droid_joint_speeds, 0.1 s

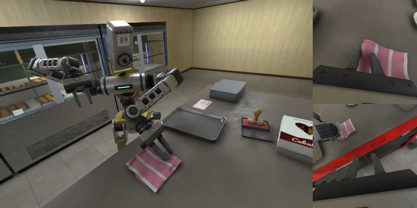R joints 151 49 -116 119 -75 57 42, 436 -119 190, 62 33 -71, 47 -88 0, 36. L joints 110 17 -118 76 -114 87 108, 621 207 20, 50 58 -65, 76 -66 0, 30. Torso joints 465. Camera 1039 165 445, -90 4 -44, 8 99 -8

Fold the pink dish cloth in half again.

[0.00, 0.00, 0.00, 0.00, 0.00, 0.00, 0.00, 0.67, -0.01, -0.03, 0.00, -0.03, 0.00, 0.01, 0.00, 0.80, 0.000]
